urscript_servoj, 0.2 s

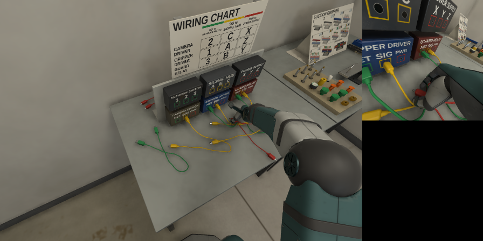R joints -54 50 81 12 37, 448 585 17, -24 29 -93, 90 42 -10, 15, tips 15 26 124, 15 68 125, 6 44 74. Torso joints 598. Base. Head 63 53. Camera -26 239 692, 28 54 -80, 89 -45 0
servoj([-0.9384, 0.8745, 1.4132, 0.2131, 0.6458])
rq_move(214)
set_thumb([0.015, 0.026, 0.124])
set_index([0.015, 0.068, 0.125])
set_middle([0.006, 0.044, 0.074])
set_torso([0.598])
set_base([0.000, 0.000, 0.0000])
set_head([1.0986, 0.9205])

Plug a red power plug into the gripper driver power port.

servoj([-0.9346, 0.8711, 1.4198, 0.2109, 0.6420])
rq_move(212)
set_thumb([0.014, 0.025, 0.124])
set_index([0.015, 0.069, 0.125])
set_middle([0.006, 0.044, 0.075])
